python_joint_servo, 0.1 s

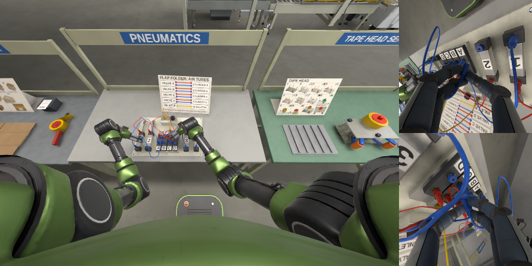R joints -33 18 76 -1 -62 -101, 535 179 138, -9 68 -73, -81 37 45, 2, tips 0 -9 144, 12 13 146, -12 9 146. L joints 33 10 94 10 -85 -144, 500 390 157, 6 -57 -82, 49 73 -48, 0, tips 0 9 144, 12 -13 147, -12 -1 144. Torso joints 798. Base. Head 0 60. Camera 100 2 937, 50 0 -87, 0 -100 0
right.servo_j([-0.581, 0.317, 1.327, -0.016, -1.078, -1.771])
right.gripper.move(0.002)
right.move_thumb(0.000, -0.009, 0.144)
right.move_index(0.012, 0.013, 0.146)
right.move_middle(-0.012, 0.009, 0.146)
left.servo_j([0.584, 0.174, 1.645, 0.174, -1.489, -2.513])
left.gripper.move(0.000)
left.move_thumb(0.000, 0.009, 0.144)
left.move_index(0.012, -0.013, 0.147)
left.move_middle(-0.012, -0.001, 0.144)
torso.move(0.798)
base.move(0.000, 0.000, 0.000)
head.move(0.002, 1.046)

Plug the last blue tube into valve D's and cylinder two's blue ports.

right.servo_j([-0.631, 0.206, 1.410, -0.167, -0.886, -1.697])
right.gripper.move(0.000)
right.move_thumb(0.000, 0.005, 0.137)
right.move_index(0.012, 0.000, 0.141)
right.move_middle(-0.012, -0.003, 0.141)
left.servo_j([0.634, 0.020, 1.707, 0.289, -1.195, -2.609])
left.move_thumb(0.000, -0.004, 0.137)
left.move_index(0.012, 0.001, 0.141)
left.move_middle(-0.012, 0.005, 0.141)
